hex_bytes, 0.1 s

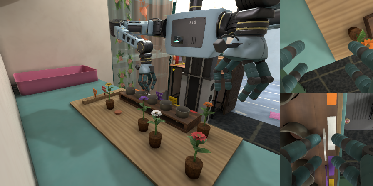R 46 266 776, 9 99 -11, 76 0 65, 14, tips 19 -15 131, 19 15 132, -19 15 131, -19 -15 131. L 252 130 358, -1 100 0, -28 0 96, 58, tips 19 37 131, 19 -37 131, -19 -37 131, -19 36 131. Base. Camera 368, 0 36 93, 100 0 0

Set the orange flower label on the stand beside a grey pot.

86278F7CB800800800DDF8008008008008008008008008008008008008008008008008008007AD800800800800800800800800800800800800800800800
